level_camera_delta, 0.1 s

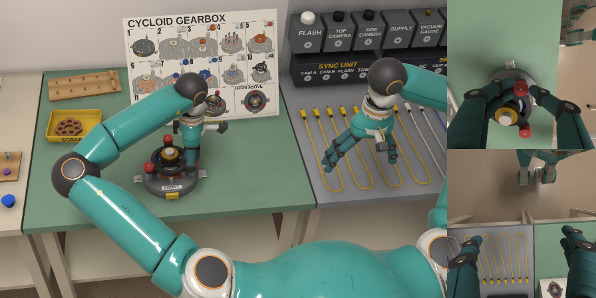R 333 875 817, 0 100 0, -99 0 -13, 126, tips 0 -75 146, 12 74 147, -12 74 147. L -41 989 909, 0 100 4, 1 4 -100, 23, tips 0 21 146, 12 -19 147, -12 -19 147. Base. Camera 1081, 3 72 69, 100 -4 0

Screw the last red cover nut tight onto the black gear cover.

R500500500 L501500500500442500503t500501500i500498500m500498500 B500500500
